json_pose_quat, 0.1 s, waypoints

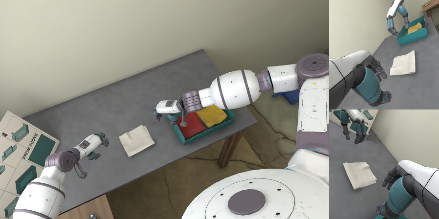R 671 -148 870, 3 4 -100, 83 55 5, 51, tips 21 22 153, 30 94 155, 6 94 154. L 713 185 836, 12 -21 -97, -48 85 -24, 38, tips 21 -29 153, 30 -87 155, 6 -87 155. Base. Camera 112 144 2007, 46 -24 -85, -51 -86 -4
{"right": {"position": [0.671, -0.148, 0.870], "rotation": [0.006, 0.473, 0.881, 0.024], "gripper": 0.051, "thumb": [0.021, 0.022, 0.153], "index": [0.030, 0.094, 0.155], "middle": [0.006, 0.094, 0.154]}, "left": {"position": [0.713, 0.185, 0.836], "rotation": [0.031, -0.253, 0.960, -0.115], "gripper": 0.038, "thumb": [0.021, -0.029, 0.153], "index": [0.030, -0.087, 0.155], "middle": [0.006, -0.087, 0.155]}, "base": [0.000, 0.000, 0.000]}

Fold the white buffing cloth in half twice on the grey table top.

{"right": {"position": [0.652, -0.102, 0.860], "rotation": [0.004, 0.552, 0.834, 0.010], "gripper": 0.050, "thumb": [0.021, 0.024, 0.153], "middle": [0.006, 0.093, 0.154]}, "left": {"position": [0.712, 0.186, 0.836], "rotation": [0.031, -0.254, 0.960, -0.114], "thumb": [0.021, -0.028, 0.153], "middle": [0.006, -0.088, 0.155]}}
